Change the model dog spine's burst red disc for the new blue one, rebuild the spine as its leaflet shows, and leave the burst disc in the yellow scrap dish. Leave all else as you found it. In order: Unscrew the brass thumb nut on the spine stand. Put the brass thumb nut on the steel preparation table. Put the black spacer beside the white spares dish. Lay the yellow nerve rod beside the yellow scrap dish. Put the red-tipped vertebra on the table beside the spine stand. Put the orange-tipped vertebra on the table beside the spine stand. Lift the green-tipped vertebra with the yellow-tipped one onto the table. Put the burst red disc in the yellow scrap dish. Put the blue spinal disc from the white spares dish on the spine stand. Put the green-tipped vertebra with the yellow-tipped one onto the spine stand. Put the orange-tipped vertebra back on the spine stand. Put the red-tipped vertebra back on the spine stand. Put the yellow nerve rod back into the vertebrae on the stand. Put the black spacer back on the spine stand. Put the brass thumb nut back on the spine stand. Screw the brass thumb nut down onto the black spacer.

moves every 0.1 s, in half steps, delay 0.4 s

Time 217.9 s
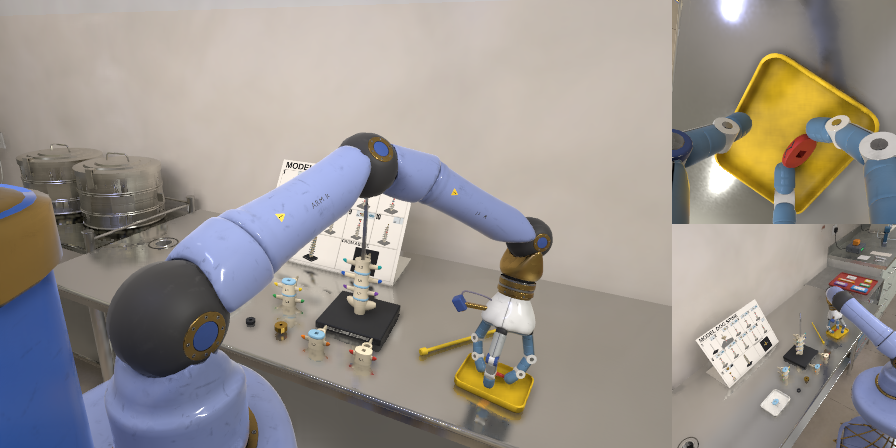C520 R577623400485597479555525579046t500463647i525514648m477514647e514530400

Ri503503500m498502500
Rt500499500i504503500
Rt500502500i503503500
Rt500503500i503503500
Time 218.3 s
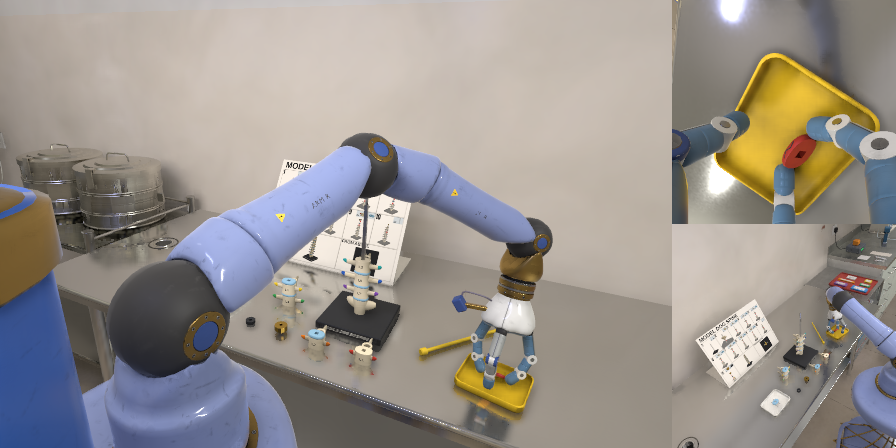C520 R577623400485597479555525579049t500461647i525515647m475515647e514530400

R498494499t500503500
R498486499e494496504
R494474498i502501500m497501500
R490466498t500501500i503501500m495502500
R477460497i502500500
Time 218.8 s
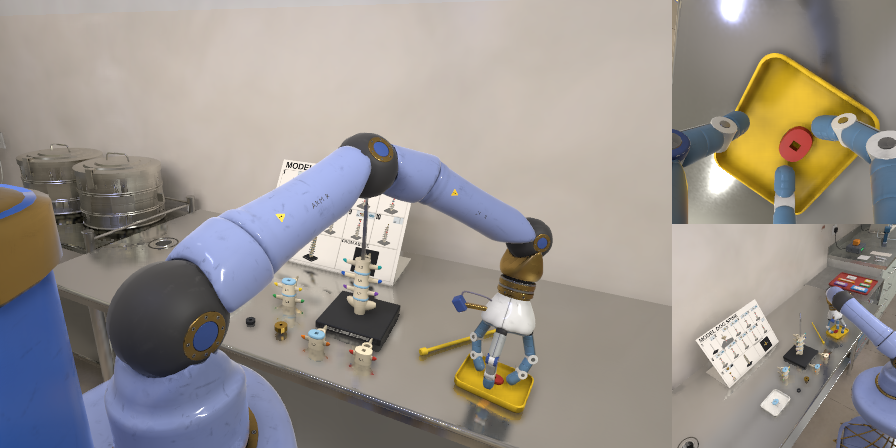C520 R577623400485597479555525579053t500462647i528517647m473516647e514530400

R467456496
R453454497500498500500
R442454499502498501500
R426456505503496499500
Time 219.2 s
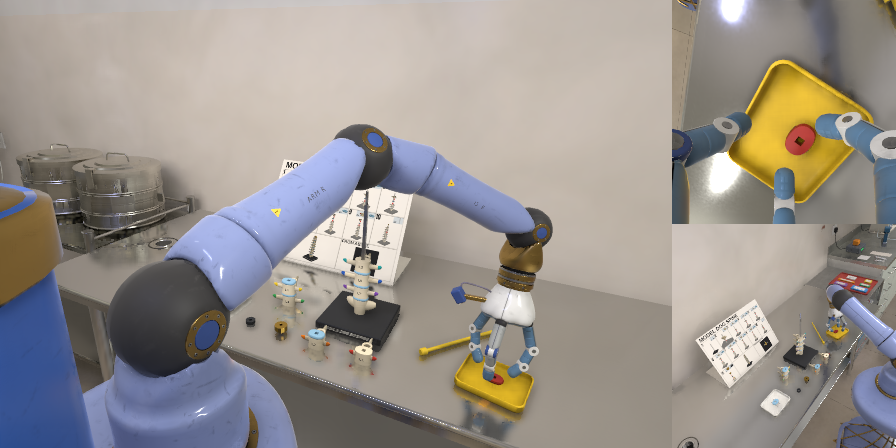C520 R576617400486597479555525579057t500463647i531519647m470518647e511527400

R414460506503496497500e418436499
R405464509506496496500
R400470513505494498500
R401476518505494498500
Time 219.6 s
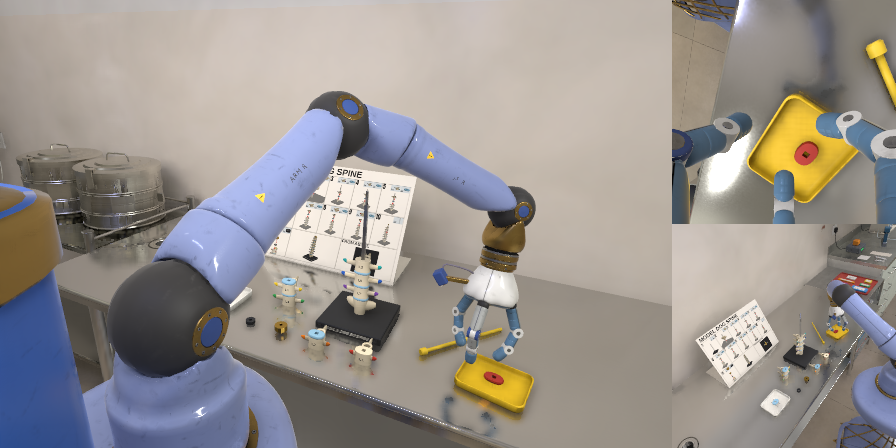C520 R565608399486597481555524580058t500463647i532519647m468518647e502516401

R400480524506494496500e415452476
R400484524506492496500
R401486527508492497500
R402490529508492497500
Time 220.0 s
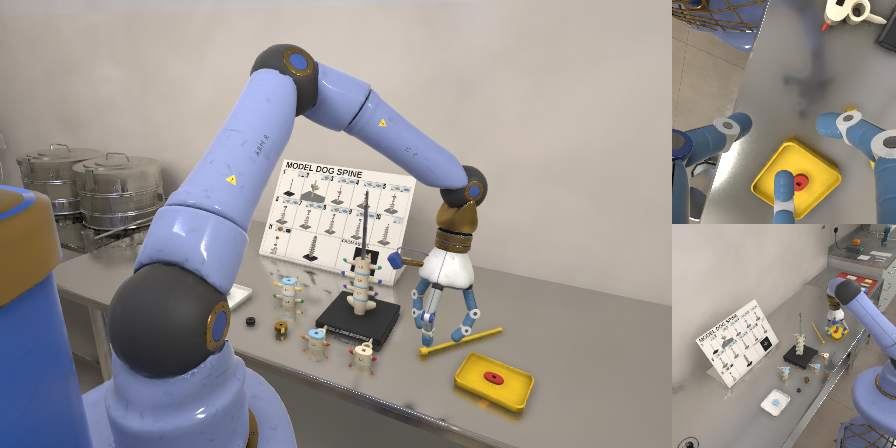C520 R543601402491598485552517584058t500463647i532519647m468519647e480498397

R403490532508494497500e434468461
R406490535508494497500
R407492538508494497500
R404494539507494499500
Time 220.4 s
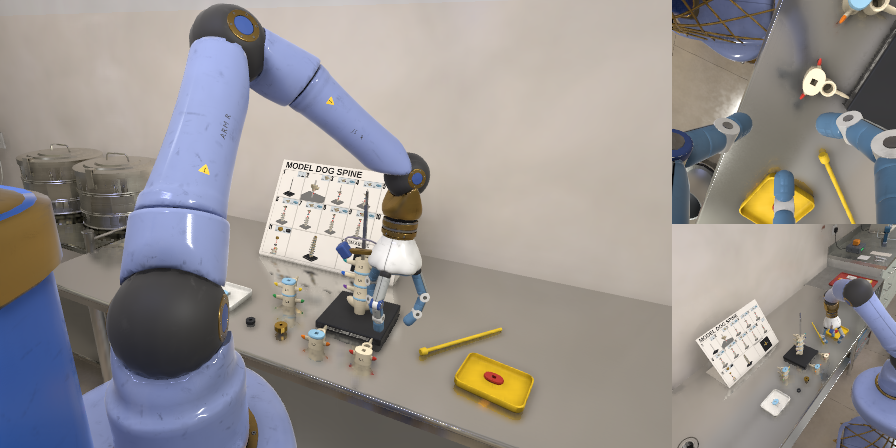C520 R525598407495599490548511587058t500463647i532519647m468519647e468491391

R404496541507494499500
R407498544507494499500e452494475
R408500545505494498500
R409502550
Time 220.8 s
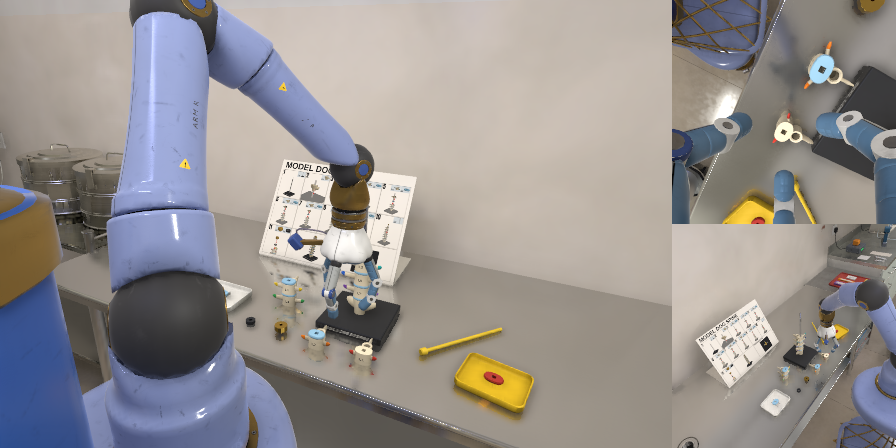C520 R505597414498600496544505590058t500463647i532519647m468519647e455485382

R410504550502498501500
R412506551
R416506553
R415508555
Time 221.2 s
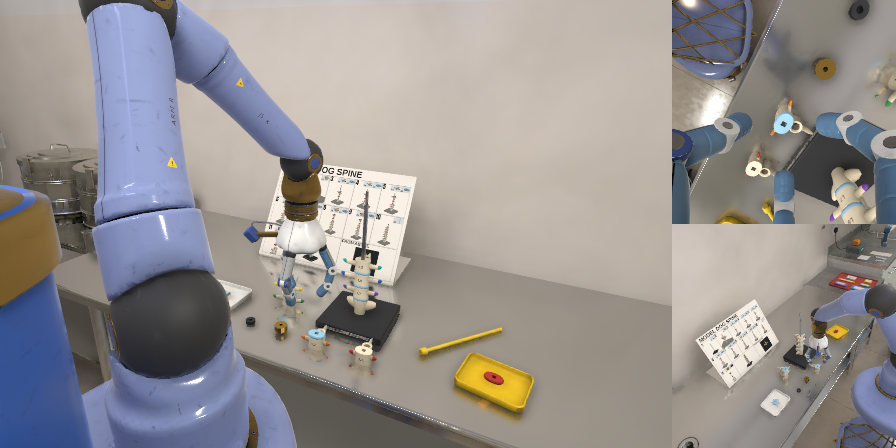C520 R486596423501600500540500591058t500463647i532519647m468519647e445483376

R417510556e456530516
R423512552
R430512550
R436514553
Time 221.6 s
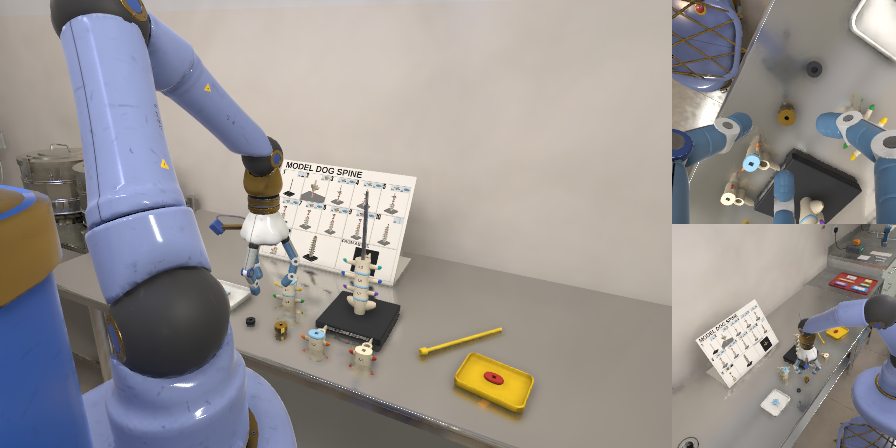C520 R467598434500600500540500592058t500463647i532519647m468519647e436486377

R444518554
R450522550
R456524546
R463526541
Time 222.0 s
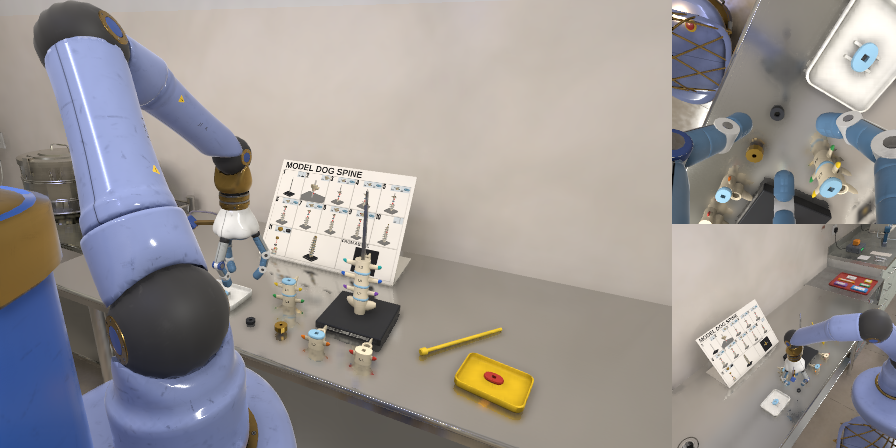C520 R451600445500600500540500592058t500463647i532519647m468519647e427493381

R471528536e483536523
R478530530
R481530524
R488530519
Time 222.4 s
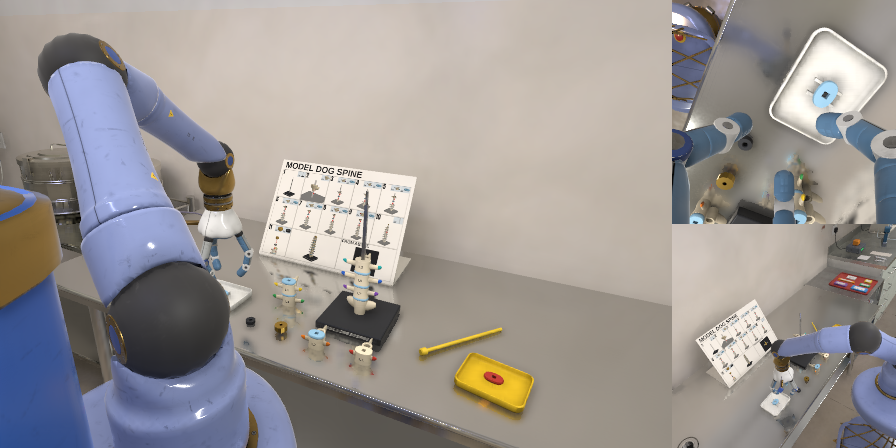C520 R440605455500600499540500592058t500463647i532519647m468519647e422501387

R493528512
R497526507
R498522504
R499516502
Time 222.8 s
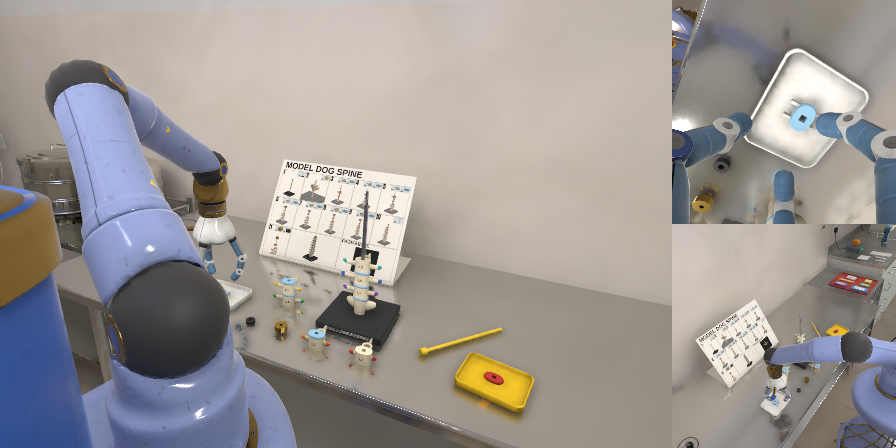C520 R435611461500600500540500592058t500463647i532519647m468519647e420508392

R500510500
R501506498
hold
hold
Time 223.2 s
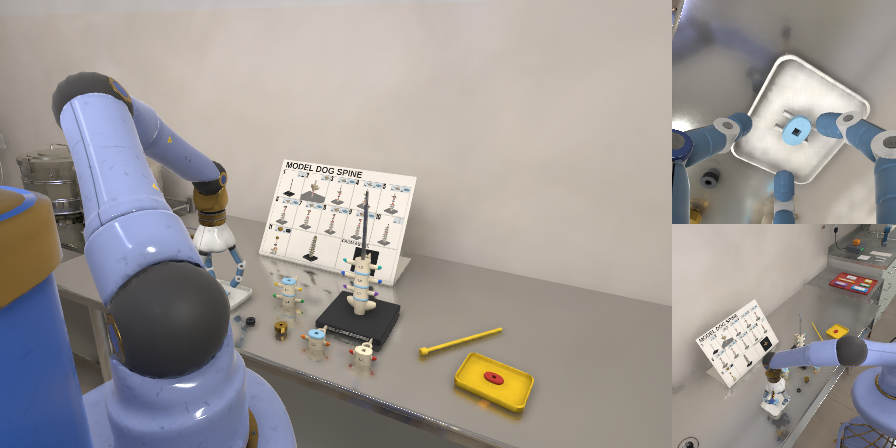C520 R435616462500600500540500592058t500463647i532519647m468519647e419512395

hold
Rt500491501i499499500m501499500
hold
Rt500491501
Rt500491500
Rt500492500
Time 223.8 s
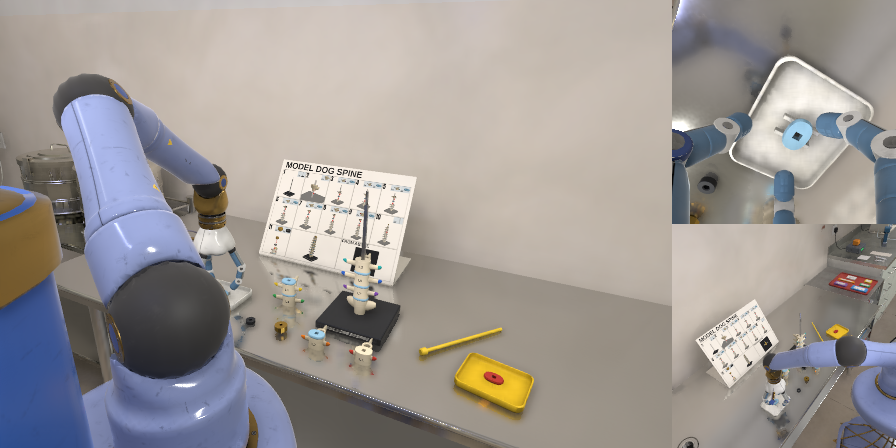C520 R435618462500600500540500592058t500463647i532519647m468518647e419513395

Rt500492500
Rt500493499
Rt500494499
Rt500496499
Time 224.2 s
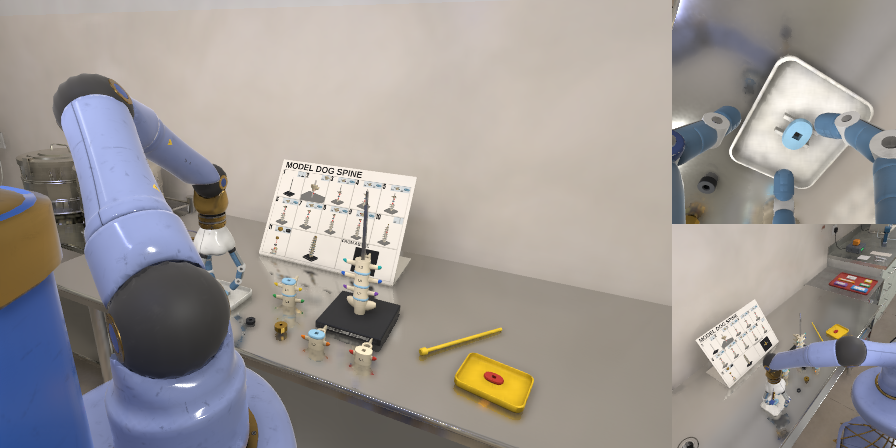C520 R435618462500600500540500592064t500452648i531518647m469518647e419513395

hold
hold
R502504501
R501508503
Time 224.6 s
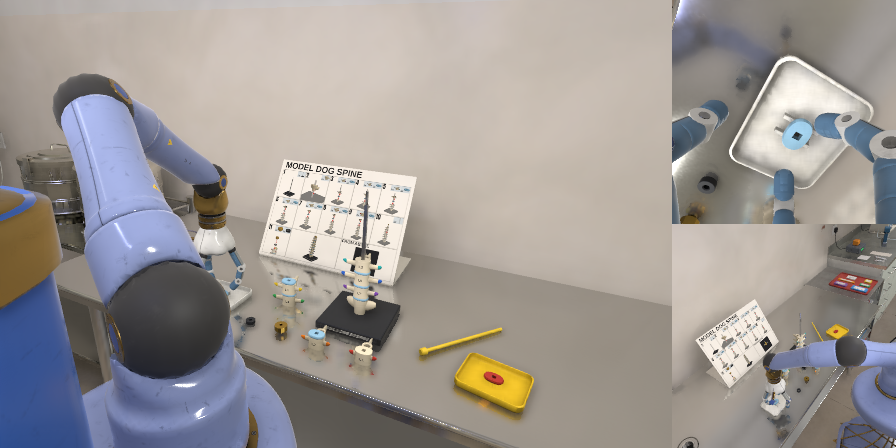C520 R435618462500600500540500592070t500442647i531518647m469518647e419513395

R499514502
R500518500
R500520500
R500518500
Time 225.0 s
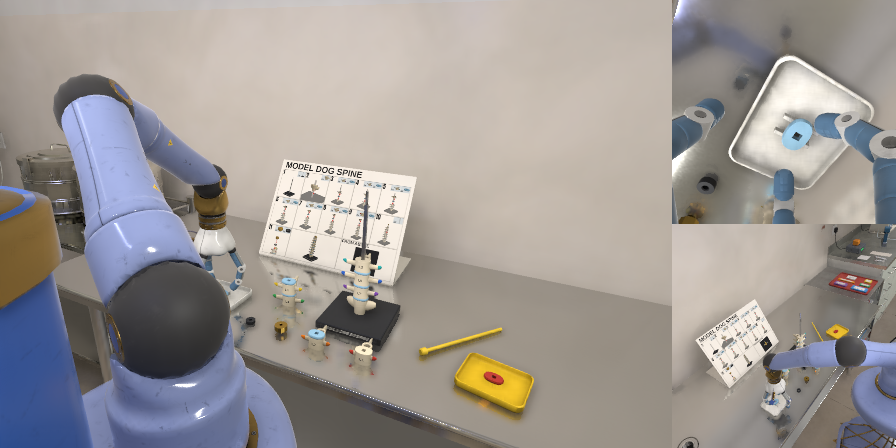C520 R435618462500600500540500592071t500440647i531518647m469518647e419513395

R500516500
R500512500
hold
R500502500
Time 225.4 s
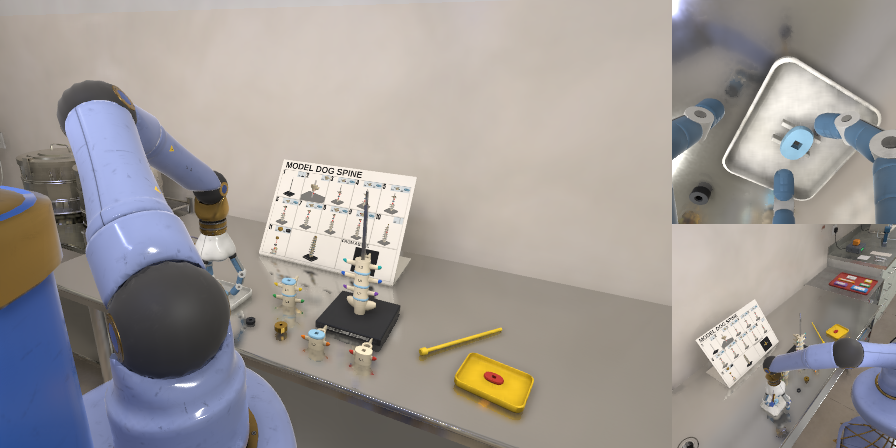C520 R435622463500600500540500592071t500440647i531518647m469518647e419515397

hold
hold
R498502499
hold
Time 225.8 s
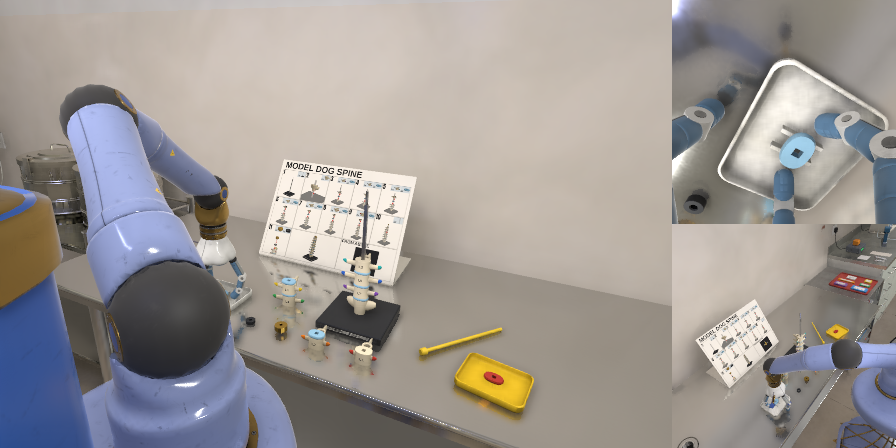C520 R435624463500600500540500592071t500440647i531518647m469518647e419516397

R498502499
Ri500500499m500500499
Ri501500499m499501499
hold
Ri497498501m504498501
Ri498498501m503499501
hold
Ri498499501
Ri497499501
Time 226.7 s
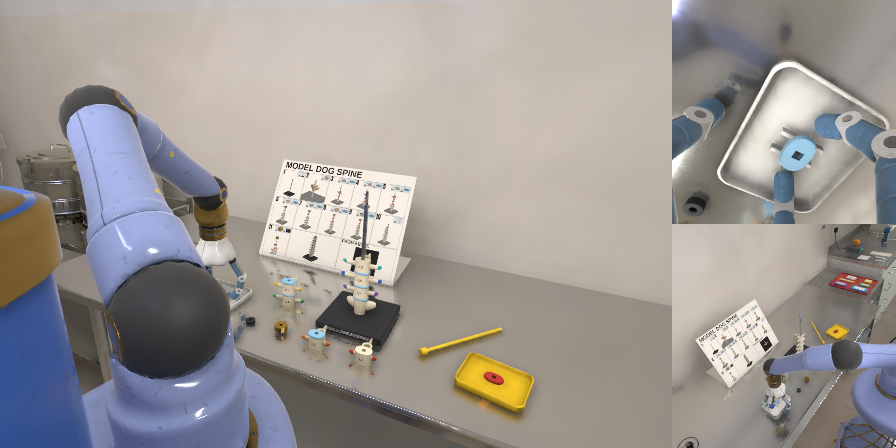C520 R434624463500600500540500592072t500440647i531518646m469518646e419516397

Ri498499501
hold
hold
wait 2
R501502498
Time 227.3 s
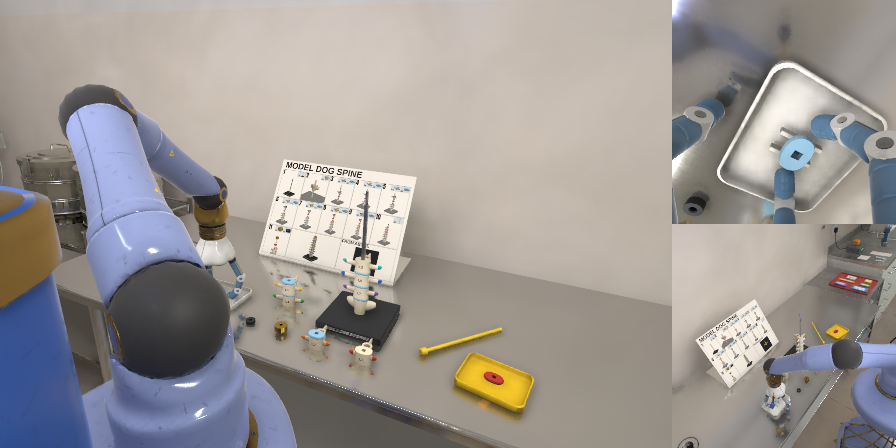C520 R434624463500600501540500592068t500440647i528516648m471517647e419516397

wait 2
Ri495497499m504497500
Ri494496498
Rm504497500
Ri495497499m504497500
Rm504497499
Ri496499500m505497499
Ri496500499
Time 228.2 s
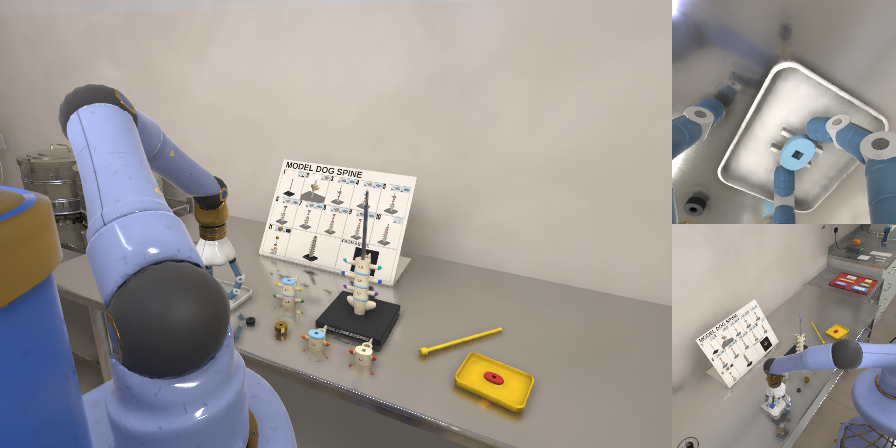C520 R435624463500600500540500592062t500440647i524514647m474515647e419516397

R500500500i496501499
Ri496502499
Ri496503499
Ri497503499
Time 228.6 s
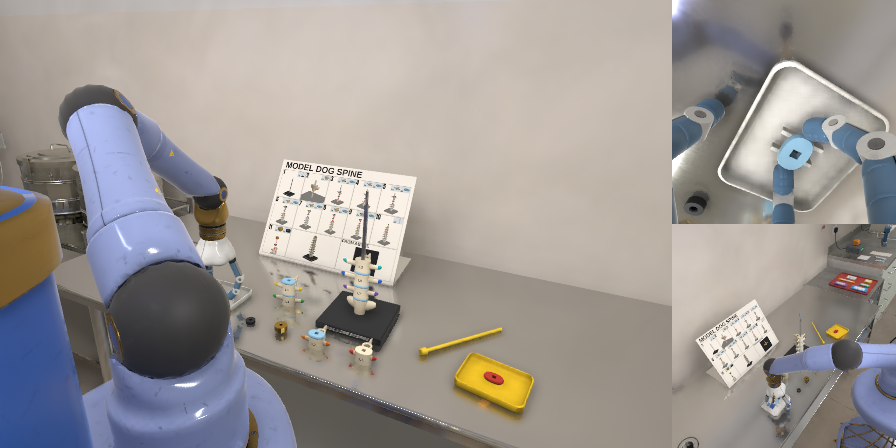C520 R435624463500600500540500592060t500440647i523512647m475514647e419516397

hold
hold
R501494498
R501488498
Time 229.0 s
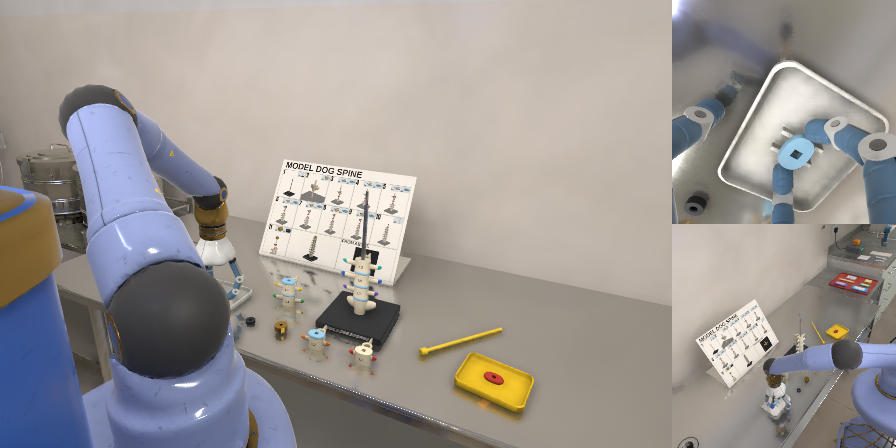C520 R434624463500600500540500592061t500440647i523515647m475513647e419516397

R500482500i499496500
R500482500i498493499m504498499
R500482500i497493499
R500486500i496495498m504498499
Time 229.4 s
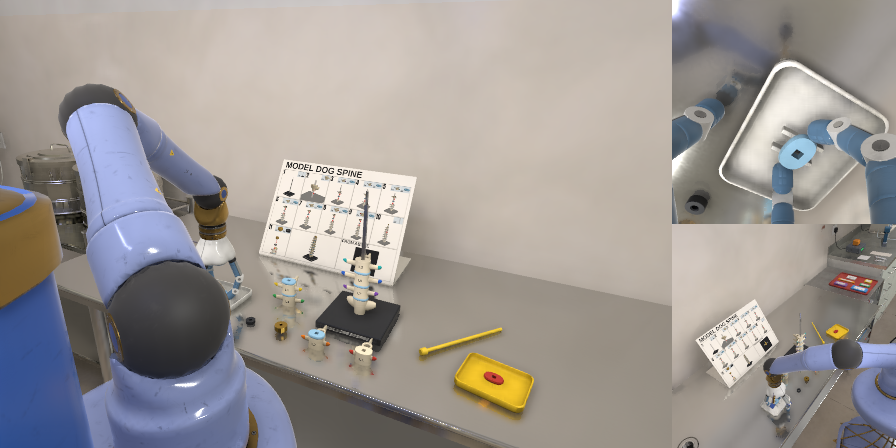C520 R435624462500600500540500592061t500440647i524516647m476512647e419516397

R500492500i494498498
Ri494502498
hold
hold
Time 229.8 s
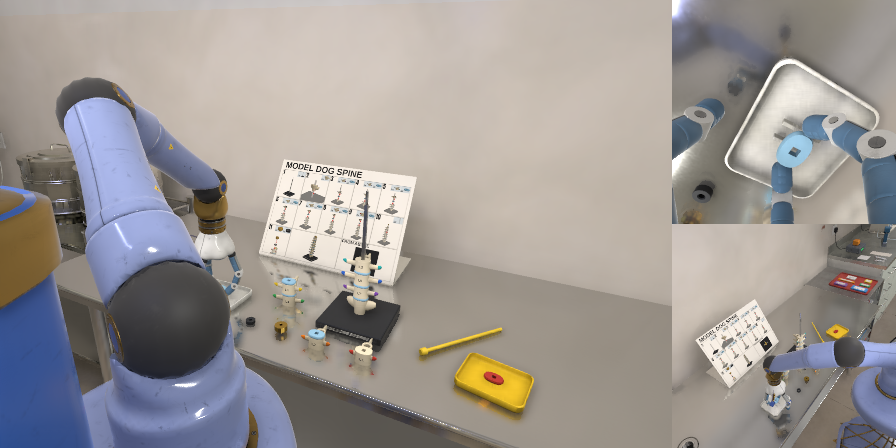C520 R434620462500600500540500592059t500440647i525510647m477511647e419514396

hold
hold
hold
hold
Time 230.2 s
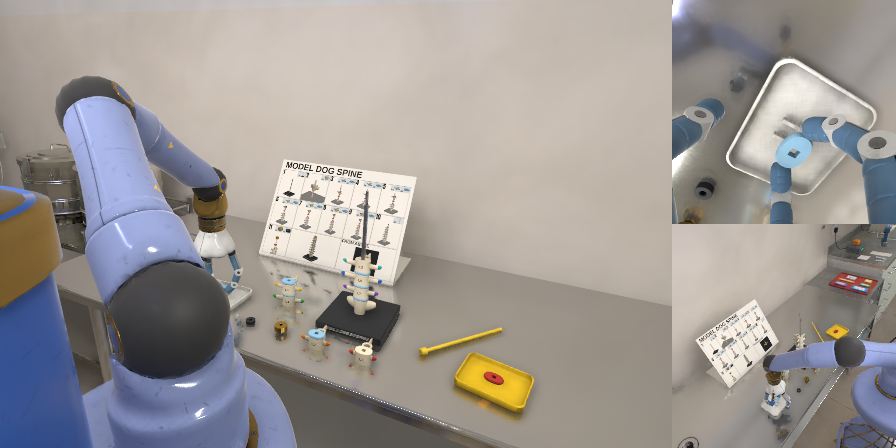C520 R434619462500600500540500592059t500440647i523512646m476511647e419513396

hold
R500498500
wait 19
R501494498
R501486498e494496493
R501478498
R502470501
R503462499
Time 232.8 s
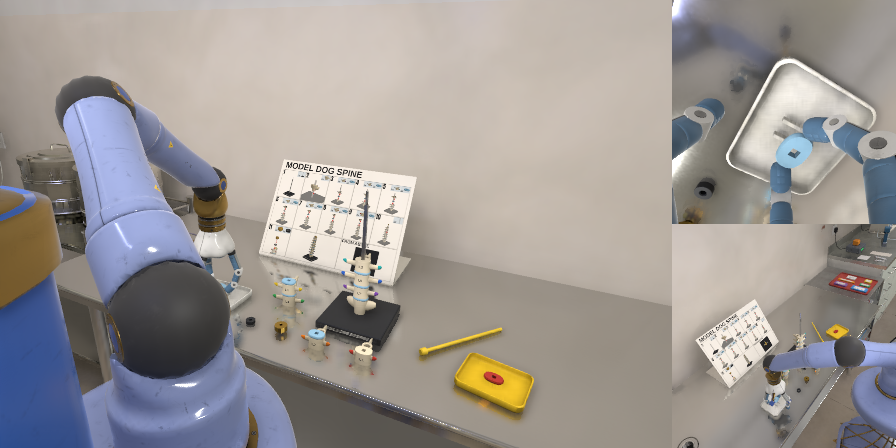C520 R434619462500600500540500592059t500440647i523512646m476511647e419513396

R504452500
R510446498
R516438498
R523432497
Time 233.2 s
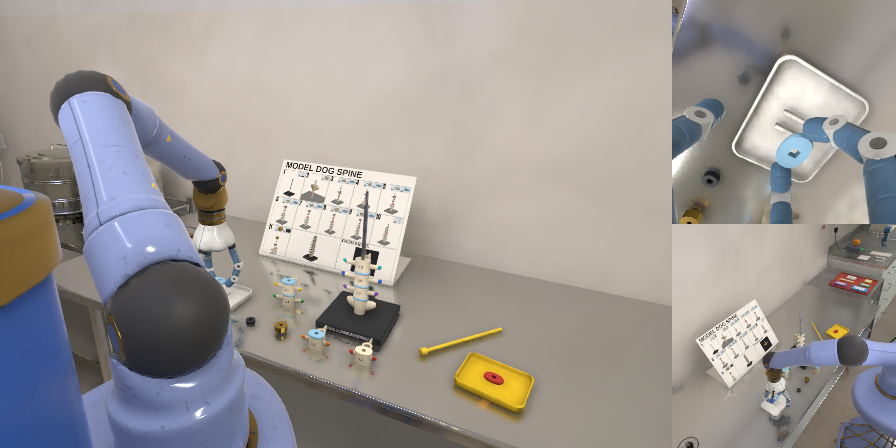C520 R435614462500600500540500592059t500440647i523512646m476511647e419512394

R528426495
R534424493500498500500e518468479
R540422493
R544426493
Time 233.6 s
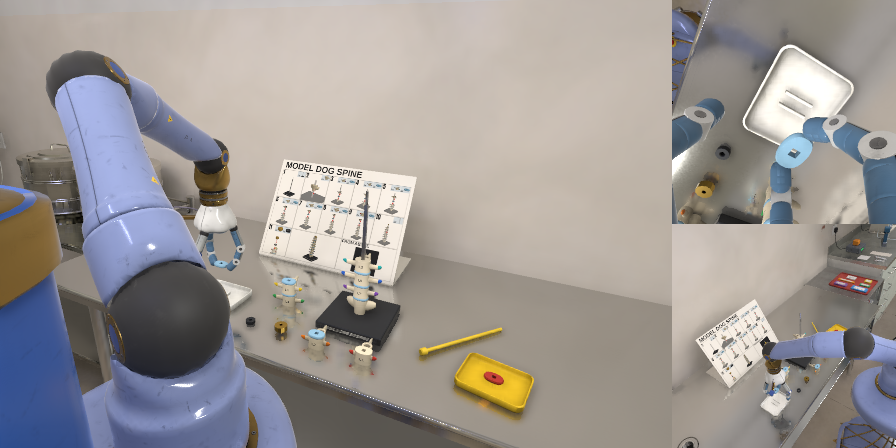C520 R437602462500600500540500592059t500440647i523512646m476511647e421506391

R552428492
R557428490498498499500
R558430488
R559434489
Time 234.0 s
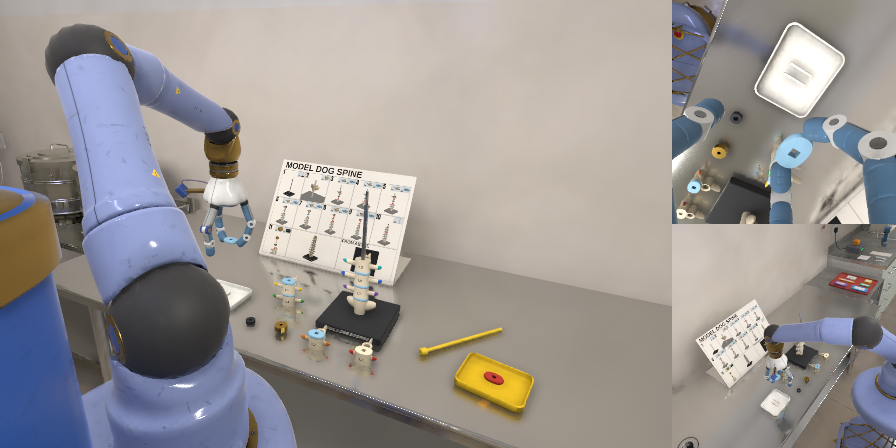C520 R446584460500600501539499592059t500440647i523512646m476511647e427497386

R560438487e526482491
R563440486
R565444487500498500500
R569446486
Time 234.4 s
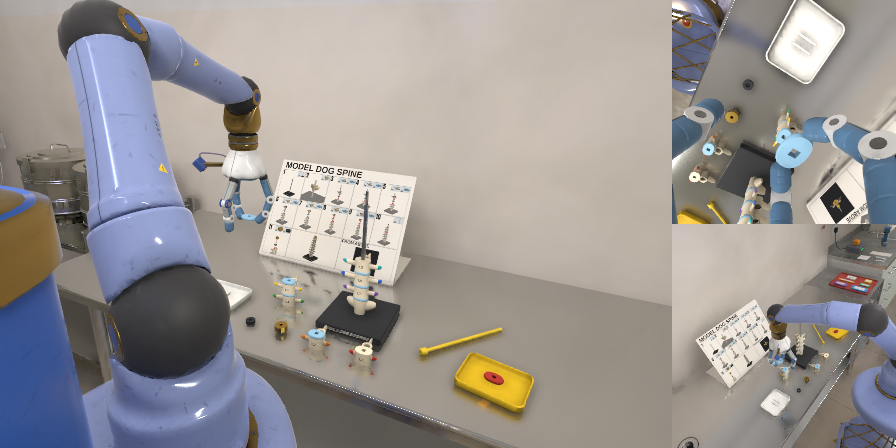C520 R456572459500600501538499592059t500440647i523512646m476511647e433492383

R572448485
R571454487
R571460487499498497500
R567466486
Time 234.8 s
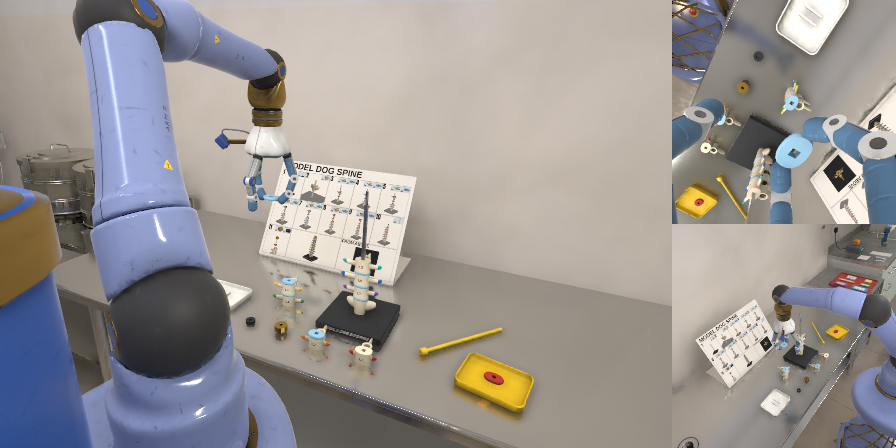C520 R471558456499600501537499593059t500440647i523512646m476511647e441487381

R566470483e525500507
R566474483
R565480487
R559484489500498500500
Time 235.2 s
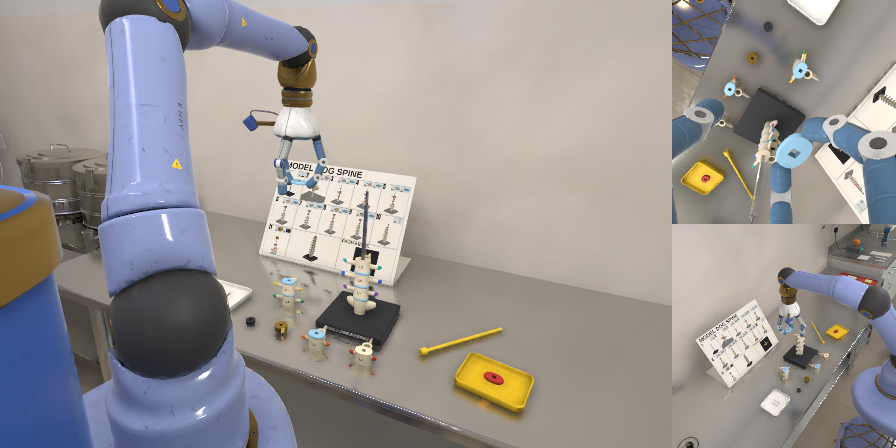C520 R484550453500600501536499593059t500440647i523512646m476511647e446486381

R555486489
R550488489
R547494488
R543498491
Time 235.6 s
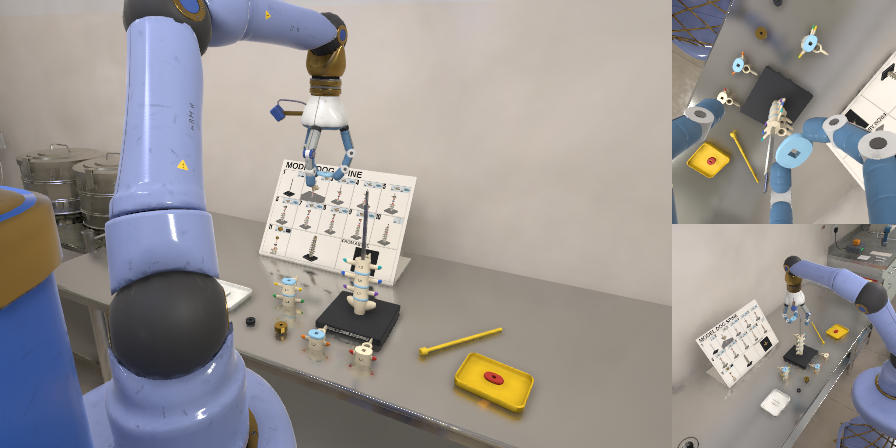C520 R498545450500600500536500593059t500440647i523512646m476511647e452486383

R541502492
R535508494
R531512494e510508513
R524514495
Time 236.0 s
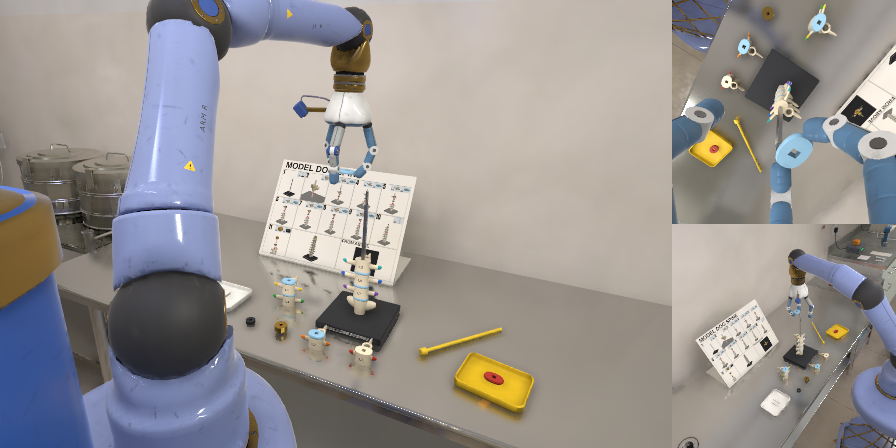C520 R508543448500600500535500594059t500440647i523512646m476511647e458486385

R519516495
R511516496
R503516497
R500514500
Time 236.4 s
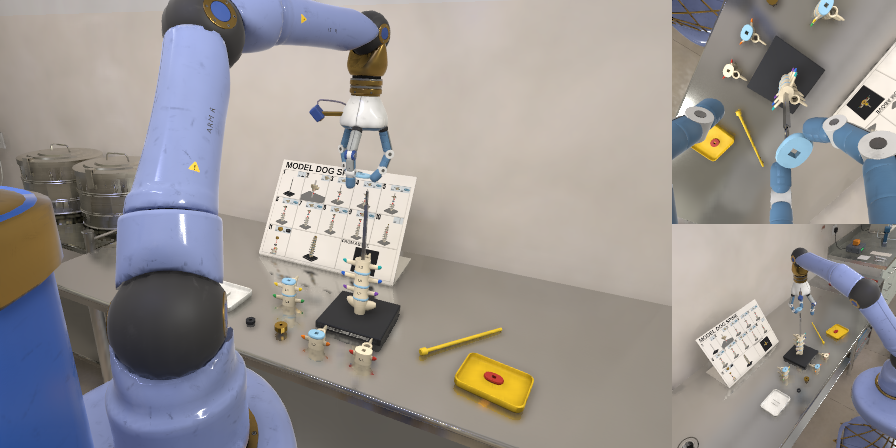C520 R515545447500600500535500594059t500440647i523512646m476511647e461488387

R500510500
R500506500
hold
hold
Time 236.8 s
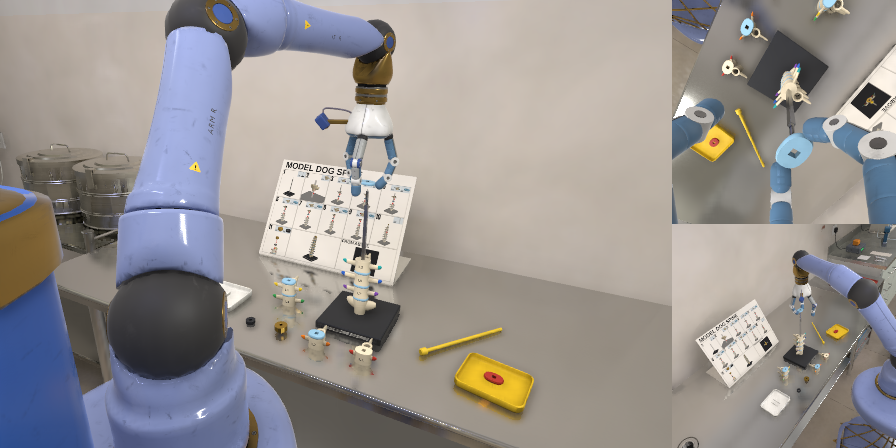C520 R517548446500600501535499594059t500440647i523512646m476511647e462488388

hold
R500502500
R501506498
R501512498
R503516499
R501520498
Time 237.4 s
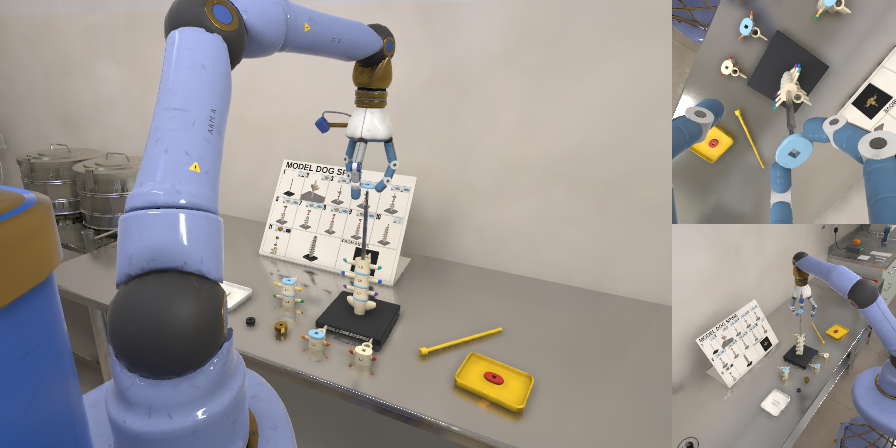C520 R517550446500600501535499594059t500440647i523512646m476511647e462488388

R501520498
R500518500
R500518500
R500514500
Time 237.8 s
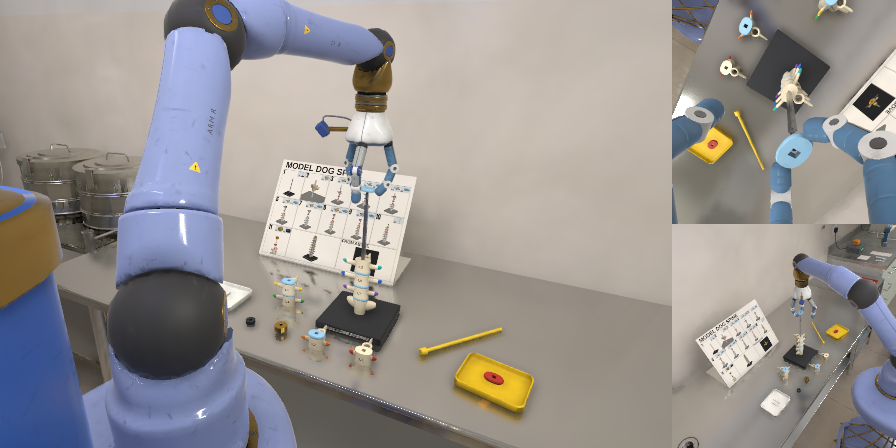C520 R518552446500600501535499594059t500440647i523512646m476511647e461488388

R500508500
R500504500
hold
hold
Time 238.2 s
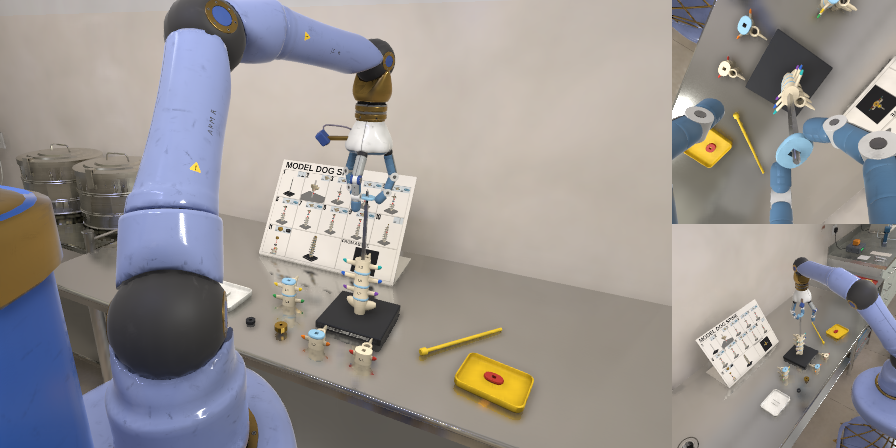C520 R518556446500600500536500593059t500440647i523512646m476511647e461489389

hold
R497500501
R497504501
R497506501
